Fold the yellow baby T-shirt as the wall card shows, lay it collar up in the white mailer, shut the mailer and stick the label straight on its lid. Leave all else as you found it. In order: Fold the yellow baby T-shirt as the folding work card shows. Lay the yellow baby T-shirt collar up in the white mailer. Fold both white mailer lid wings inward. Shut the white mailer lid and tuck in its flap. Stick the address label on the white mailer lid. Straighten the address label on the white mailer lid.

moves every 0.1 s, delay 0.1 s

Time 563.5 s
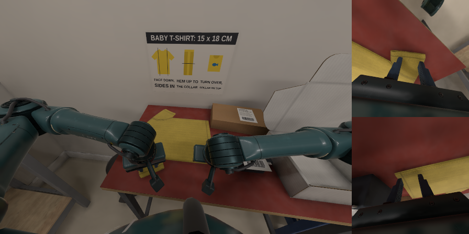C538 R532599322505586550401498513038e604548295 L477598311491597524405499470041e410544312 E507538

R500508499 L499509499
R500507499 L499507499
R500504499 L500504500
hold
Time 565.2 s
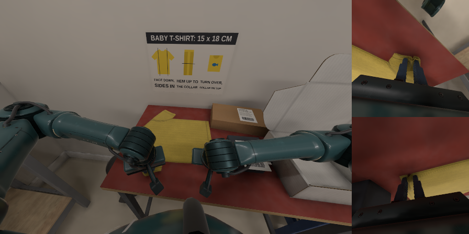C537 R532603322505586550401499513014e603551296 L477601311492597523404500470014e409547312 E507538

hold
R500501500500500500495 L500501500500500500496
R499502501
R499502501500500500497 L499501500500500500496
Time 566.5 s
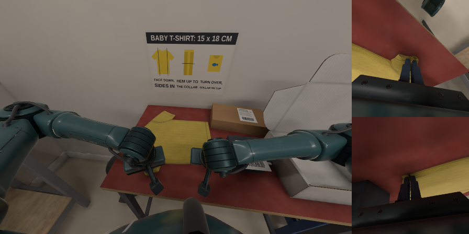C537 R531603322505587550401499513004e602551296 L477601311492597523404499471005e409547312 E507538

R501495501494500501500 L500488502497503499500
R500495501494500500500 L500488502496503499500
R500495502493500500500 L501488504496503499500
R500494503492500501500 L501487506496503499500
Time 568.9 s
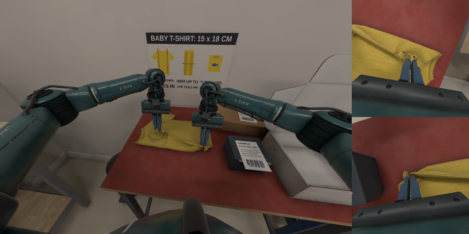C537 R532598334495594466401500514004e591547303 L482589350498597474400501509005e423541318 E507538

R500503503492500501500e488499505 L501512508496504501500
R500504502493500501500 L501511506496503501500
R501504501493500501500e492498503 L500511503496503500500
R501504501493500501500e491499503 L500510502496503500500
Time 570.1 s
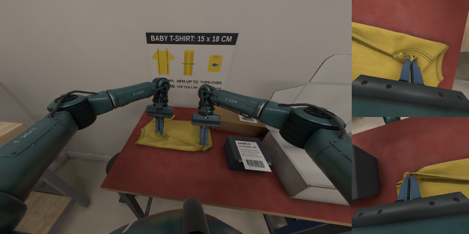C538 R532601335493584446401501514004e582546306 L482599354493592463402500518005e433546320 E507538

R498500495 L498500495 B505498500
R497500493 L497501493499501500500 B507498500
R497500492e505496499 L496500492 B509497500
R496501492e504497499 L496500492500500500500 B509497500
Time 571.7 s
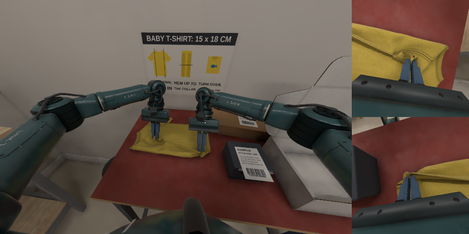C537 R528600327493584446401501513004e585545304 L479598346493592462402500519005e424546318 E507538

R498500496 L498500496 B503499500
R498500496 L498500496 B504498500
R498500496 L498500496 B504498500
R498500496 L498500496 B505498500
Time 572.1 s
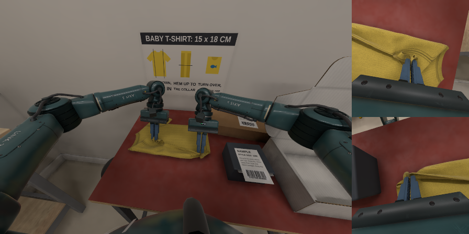C537 R528600325493584446401501514004e586545304 L478598345493592462402500519005e422546317 E507538

R498500495 L497500495 B505499500
R498500495 L497500495 B505499500
R498500495 L497500496 B505498500
R498500495 L498500496 B505498500
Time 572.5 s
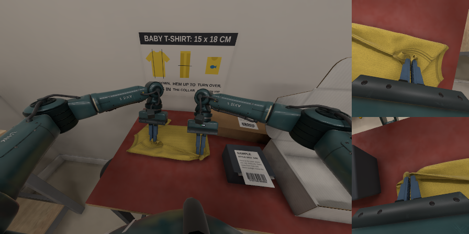C538 R527600323493584446401501514004e586545304 L477598343493592462402500519005e420547316 E507538

R498501496 L499500496 B504499500
R498500496 L498500495 B504499500
R498500496 L498500496 B504498500
R499500497 L498500497 B504498500
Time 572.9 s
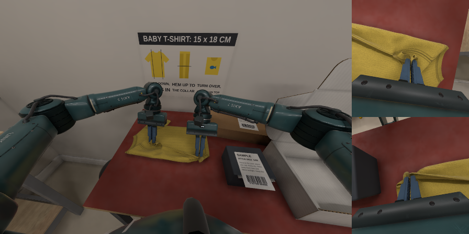C537 R526600321493584446401501514004e587546304 L476598341493592462402500519005e419547316 E507538

R499500497 L498500497 B503499500
R498500497 L498500497 B503500500
R499500498 L499500498
R500500499 L500500499 B501499500
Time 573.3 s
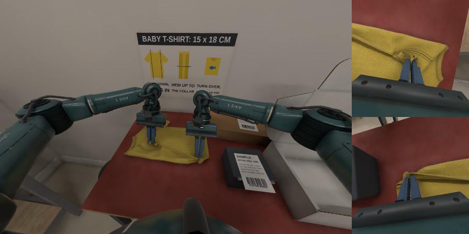C537 R525600320493584446401501514004e587546304 L475598340493592462402500519005e417547315 E507538

R500500499 L500500499
B501500500
hold
hold
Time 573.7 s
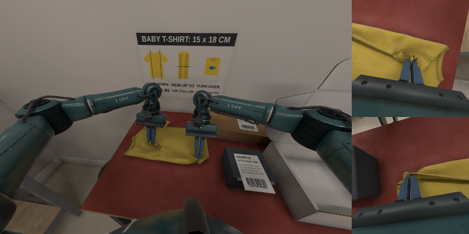C537 R525600320493584446401501514004e587546304 L475598339493592462402500519005e417547315 E507538

hold
R500499500498498500500 L500499499497500501500
R500499501496496500500 L499499499494500501500e506495503
R501499503494494500500 L499500499492500501500e508491504
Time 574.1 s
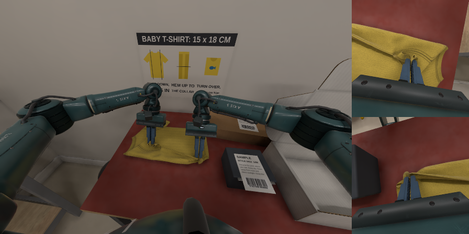C537 R525600320494583444401501512004e587546304 L475598339492591459402500519005e418547316 E507538

R502498503493493499500e484497505 L499499499491500502500e509490504
R502498503492492499500e481492506 L499499498490500502500e511492504
R502498504492492499500e479492506 L499499498489500502500e513494504
R502498504491492499500e477493505 L498499498489500502500e514494505
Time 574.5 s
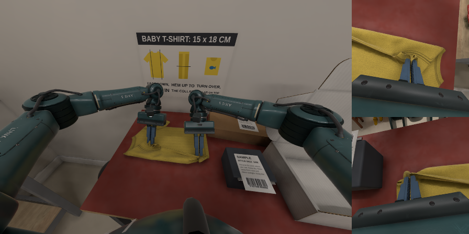C537 R526599321502576435400502500004e580545306 L475598338491584447402501518005e422543318 E507538

R502498504491491500500e475495505 L499498498488500502500e516495505
R502498504492491500500e473494504 L500498498488500502500e516496506
R501498504492491499500e468486503 L500498498489500502500e517497505
R501498503492492499500e463480502 L499498498490501502500e515498503
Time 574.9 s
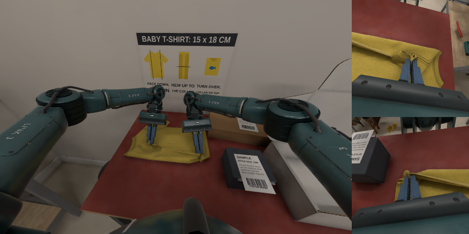C538 R527598322511567426401502487004e569542308 L475598337488573432402501518005e429541320 E507538

R500498503493493499500e458478499 L498498498491501502500e514498504
R501499502495494499500e463482496 L499499499492500502500e514496503
R502499502497496500500e470488496 L499500499493500502500e514495503
R502499502
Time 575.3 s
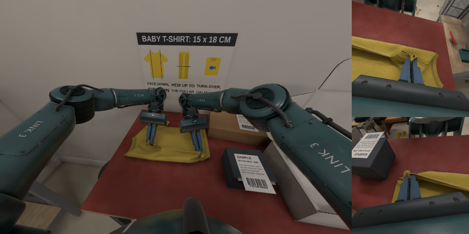C537 R527597323519559422403501477004e553534308 L474597336486563423402501518005e435540321 E507538

hold
L500500500500500500500
hold
hold
R501499498502501500500 L500495498502500500500
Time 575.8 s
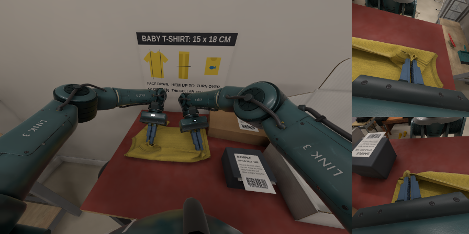C538 R527597324520559421403501477004e549532307 L474597336486561422402501519005e438539321 E507538

R501498495505502501500 L499489496505499499500
R500496494507503501500e518478499 L499486494507498499500
R499496494508504501500e522479498 L500485493508499499500
R500496494509504502500e525479497 L500484492509499498500
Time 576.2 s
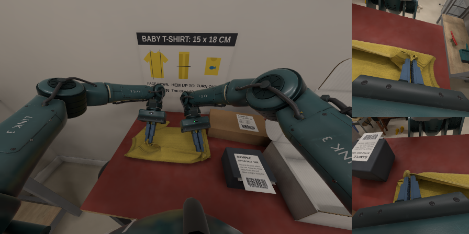C537 R527596322516565426402502480004e553526307 L474593334488567427401500517005e432535320 E507538

R501495493510504502500e527480496 L500483492510498498500
R500496492511505502500e529481494 L500483491511498498500
R499497490511505502500e529483493 L500484489511498499500
R500497489511505502500e529485492 L499486487511498499500
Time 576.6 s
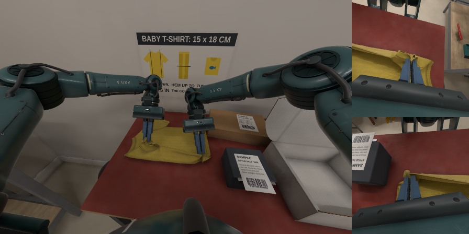C538 R527595319509576436401501487004e565517305 L474585330491578438401501515005e423526317 E507538

R500498489511505501500e528489492 L499488486510498498500
R499499490510505501500e524491492 L499488485510497499500
R498499490510505501500e519488491 L499489485510497499500
R499499490510505501500e514485490 L500491485510498499500
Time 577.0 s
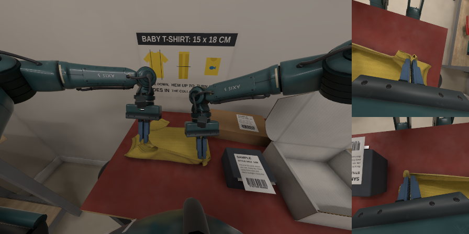C538 R527594314503586449400501495004e577512302 L474580324495587452401500511005e414519311 E507538

R499499491509505501500 L499494486509498499500
R500500492507504500500 L498498488505499499500
R499501493505502500500 L498501491502500500500
R499502495503501500500 L498503493
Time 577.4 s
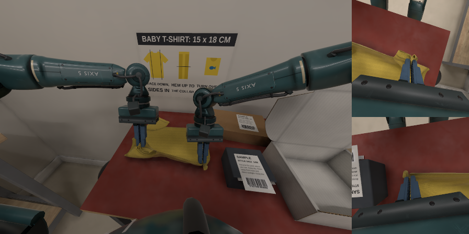C537 R526594311500592460400500502004e582506298 L473577318497592462400500509005e408516307 E507538

R500503495502502500500 L498504494
R499503496502502500500 L498506495
R499503497 L499506496
hold
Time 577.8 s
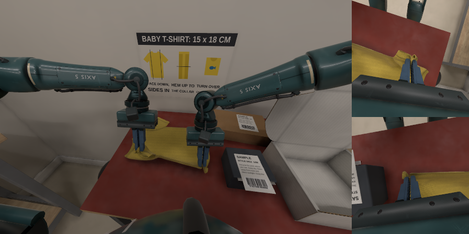C537 R526595309499593463400500504004e583504297 L472579316496592462400500509005e407516306 E507538

hold
L500500500
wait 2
R500502500499500500500 L500502501499500500500
R500503500497499500500 L500505502498500500500
R500505500496499500500 L500507502497500500500
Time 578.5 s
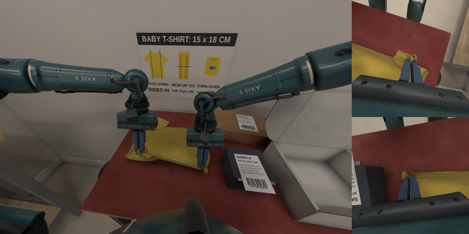C537 R526596309499593463400500504004e582505297 L472580316497592461400500509005e406517306 E507538

R500505500495499500500 L500507502496500500500e506502504
R501505500494499500500 L500507503496501501500
R500505500493498500500 L500508505495501501500
R500503501492497500500 L501509506493501500500
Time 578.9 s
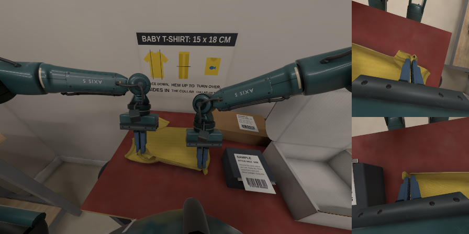C537 R526598309499590456400500502004e582509299 L472583317496590456400500510005e408518308 E507538

R501502502491496500500 L501509506492501500500
R502500505490495499500 L501510508491502501500
R502499508489495499500 L500511511490502502500
R502500510489494499500e489525510 L500510513489501502500
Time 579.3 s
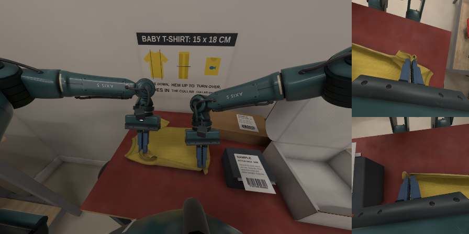C537 R526599309502584446400500497004e578515303 L473587319495585447401501511005e413523312 E507538

R502501511489494499500 L501509513488501501500
R501501511489495499500 L502509512489502501500
R500501510490496498500 L502509511491503502500
R500501510492496498500 L502508510492502502500
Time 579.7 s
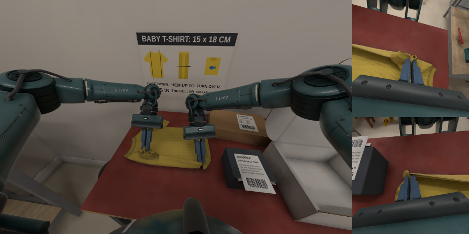C538 R527598314509572431401500488004e572525307 L473592325492573432401501514005e421529317 E507538

R501501509492496498500 L501508510492502501500
R501500507493496499500 L500507510493502501500
R501500506493497499500 L500506510494502501500
R502500506494498499500e484510501 L500505509494502501500
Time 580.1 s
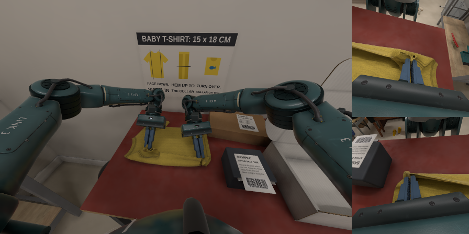C538 R527598317514563424402501482004e564532308 L474596329488564424401501517005e430536320 E507538

R501501505496498499500e485505500 L500504507495501501500
R501500503498498499500 L500502504
R500500501
hold
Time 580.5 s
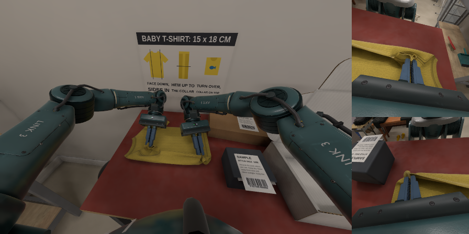C538 R528598319517557420402501479004e558536309 L474598332486558420402501518005e435539321 E507538

L500500500500501500500
hold
hold
hold
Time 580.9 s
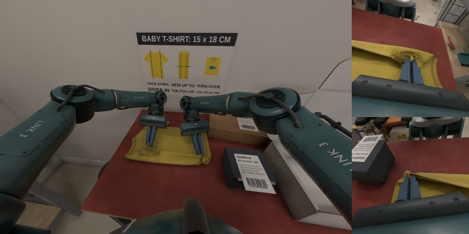C538 R527598320518557420402501479004e558536309 L474598332485558420402501519005e436540321 E507538

R501501502e495498500 L500502503
R501503504500500500508e491499500 L500503506500500500507e507500501
R500503505e490501500 L500502506e508497502
R500502504500500500515e490499499 L501501505500500500516e507496502
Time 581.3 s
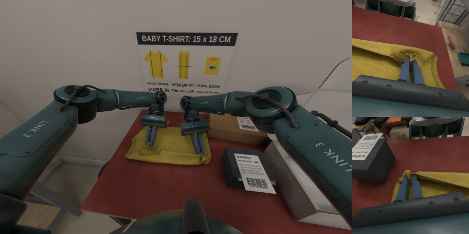C538 R528599321518557420402501479012e556536309 L474598334486558420402501519012e437540321 E507538

R500501504e486496499 L500501505e508497502
R500500506500500500513e484497498 L500501506500500500513e509497501
R499499509502500500500e487499498 L501499509502500500500
R498497510504500501503 L502498512505500500504
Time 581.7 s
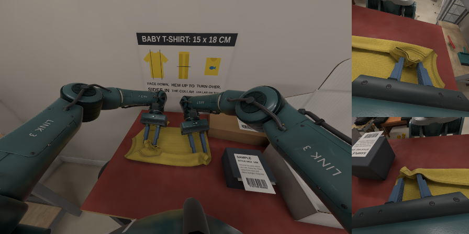C537 R528599323518557420402501479034e551535308 L474599337486558420402501519034e441538322 E507538

R497494513508502502500 L501495515508499499500
R496491515512504502500e512485500 L501492518510498498500
R497488518515505502500e518481500 L501489521513497498500
R498485519516506503500e520477499 L501487522515496498500
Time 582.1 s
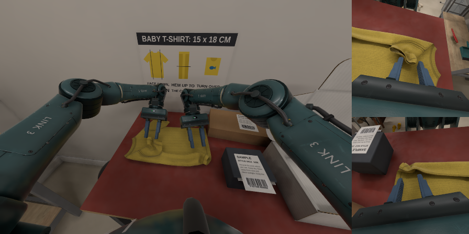C538 R526596329513569428401501483036e551531308 L475596344488568428401501517036e442536322 E507538

R498483518516507503500e520476498 L502484520516497497500
R497483515515507502500e519478497 L503483518515499498500
R498489509509504501500 L501489511509500499500
hold
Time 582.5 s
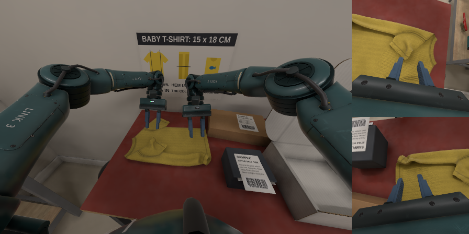C537 R525590337505582443400501492036e560522307 L475589352493582443401500514036e438527320 E507538

hold
hold
R500500501501503499500 L501500501501498501500
R500501504502507498500e505502500 L501500503503496501500
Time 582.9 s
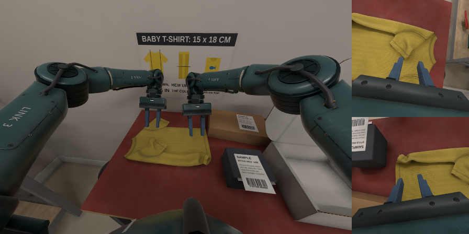C537 R525589338504584446400501494036e560520306 L475589353493583445401500513036e438526320 E507538

R501501505503509497500e509504501 L501499505504495501500
R501501505503510497500e510503500 L501499506504494502500
R501500505504510497500e509499499 L501500506504494502500
R501500505504511496503e506496498 L501500506504493502503
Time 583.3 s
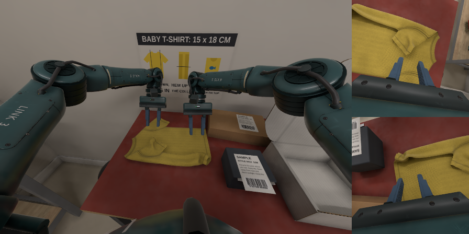C537 R525590340500586449400505508036e563522307 L476588355495586450400497505036e437525320 E507538

R502499506504512496500 L501500507504493502500
R502500506504513496497 L502499508505492502495
R502500506505514496500 L502500509506492502500
R502500506505515495500e511497498 L501500509506492503494
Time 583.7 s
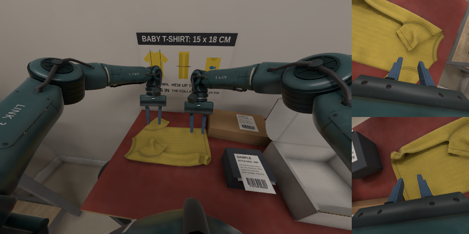C538 R526590342497589455404510527034e566519306 L476588358498590455400494493035e437524319 E507538

R503500507505515495500 L502500509506491503500
R503501508505516495500 L503501509506490503500
R503500508506516495500 L502501509506490502500
R503500508506516495503e509497498 L502500510506491502500
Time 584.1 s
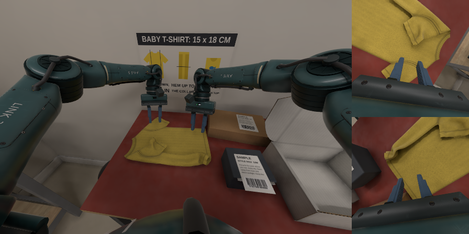C538 R527590345494593464414514550034e570518305 L477588362499593463403491479033e437522319 E507538

R504500508506517494500e509498498 L502500510506490503500
R505500507506517494497e506494497 L503500510507490503503
R505500507506517495500e505491496 L502500510507490503500
R504500508506517495500e504494497 L501500511507490503495
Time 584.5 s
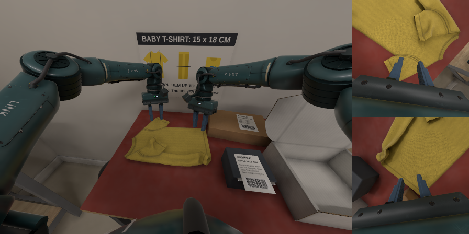C538 R529589349494596474431515571031e573515304 L477588366500596473407490463036e437520319 E507538

R504500509505517495500e502495498 L502501512507490503500
R504500508505517495500e502497499 L503502511506490503497
R504500508506516495500e504497498 L504502510506490502500
R504502507505515496497e504499499 L504502510506491502500
